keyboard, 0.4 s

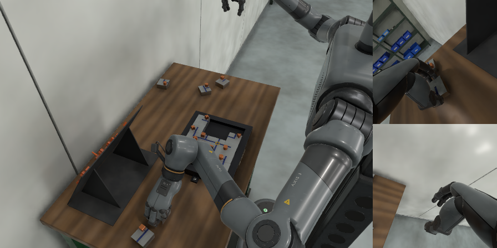R 199 542 1259, 0 100 0, -71 0 70, 52, tips 17 13 124, 27 81 125, 6 81 124, -13 40 66. L -88 809 445, 0 100 0, 50 -1 87, 41, tips 16 -18 124, 26 -76 125, 6 -76 124, -13 -40 59. Base. Camera 836, -1 70 71, 100 1 0

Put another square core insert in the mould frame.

R> x1 L> d5 r56 w30 e9 x15 ring 0 -1 -2
